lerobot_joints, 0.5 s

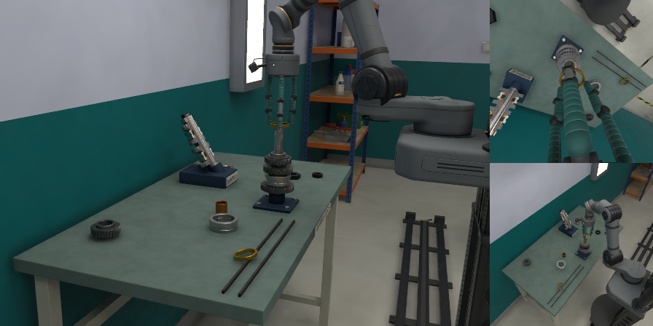R joints -11 39 17 106 -18 66 59, 509 -130 270, 0 0 -100, -96 27 0, 56. Torso joints 805. Base. Camera 116 1285 516, 32 -91 -25, -94 -34 2
{"j1.pos": -10.6, "j2.pos": 38.9, "j3.pos": 17.5, "j4.pos": 106.0, "j5.pos": -18.1, "j6.pos": 66.1, "j7.pos": 59.3, "grip.pos": 44, "t1.pos": 804.5, "forward.pos": 0.0, "left.pos": 0.0, "turn_left.pos": 0.0}

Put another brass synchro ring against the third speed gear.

{"j1.pos": -11.3, "j2.pos": 39.6, "j3.pos": 19.2, "j4.pos": 107.4, "j5.pos": -17.0, "j6.pos": 62.3, "j7.pos": 60.5, "grip.pos": 36, "t1.pos": 804.5, "forward.pos": 0.0, "left.pos": 0.0, "turn_left.pos": 0.0}
